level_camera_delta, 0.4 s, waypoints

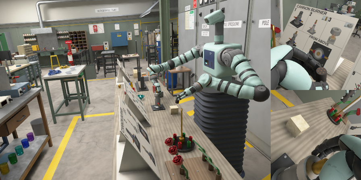R 141 505 1457, 0 100 1, 18 1 -98, 51, tips 13 7 105, 20 71 105, 5 71 106. L 237 429 1134, -72 58 38, 47 0 88, 12, tips 12 -26 104, 19 -50 105, 4 -50 105. Base. Camera 629, -2 30 95, 100 8 0

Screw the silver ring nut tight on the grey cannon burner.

R500499499499429499487t500504500i500492500m500491500 L500500499500500500488t500485495i499506498m500508496
